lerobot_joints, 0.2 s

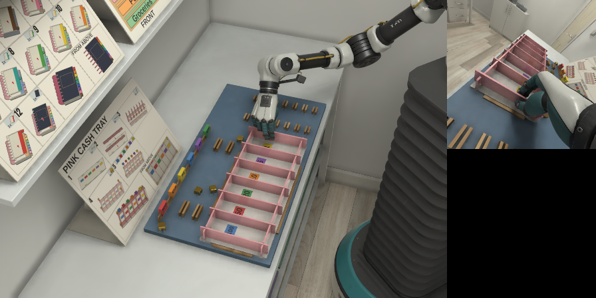R joints 14 32 85 68 -74 -46, 479 -323 57, 0 18 -98, 72 69 12, 0, tips 15 38 124, 23 52 125, 7 52 125, -10 43 56, -22 42 51. Torso joints 457. Base. Camera 1199 756 1261, -32 -64 -70, -88 47 -2
{"j1.pos": 14.4, "j2.pos": 32.0, "j3.pos": 85.0, "j4.pos": 67.9, "j5.pos": -74.1, "j6.pos": -46.4, "grip.pos": 0, "thumb_x.pos": 15.2, "thumb_y.pos": 37.7, "thumb_z.pos": 124.0, "index_x.pos": 22.6, "index_y.pos": 52.4, "index_z.pos": 124.7, "middle_x.pos": 6.7, "middle_y.pos": 51.8, "middle_z.pos": 124.8, "ring_x.pos": -10.4, "ring_y.pos": 43.0, "ring_z.pos": 56.2, "little_x.pos": -22.0, "little_y.pos": 41.9, "little_z.pos": 50.9, "t1.pos": 457.1, "forward.pos": 0.0, "left.pos": 0.0, "turn_left.pos": 0.0}

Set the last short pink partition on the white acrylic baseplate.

{"j1.pos": 14.3, "j2.pos": 31.7, "j3.pos": 84.1, "j4.pos": 67.8, "j5.pos": -73.6, "j6.pos": -47.3, "grip.pos": 0, "thumb_x.pos": 16.6, "thumb_y.pos": 50.9, "thumb_z.pos": 119.5, "index_x.pos": 21.6, "index_y.pos": 47.0, "index_z.pos": 122.6, "middle_x.pos": 6.0, "middle_y.pos": 46.0, "middle_z.pos": 121.3, "ring_x.pos": -10.7, "ring_y.pos": 42.6, "ring_z.pos": 55.9, "little_x.pos": -21.4, "little_y.pos": 41.4, "little_z.pos": 51.0, "t1.pos": 457.1, "forward.pos": 0.0, "left.pos": 0.0, "turn_left.pos": 0.0}
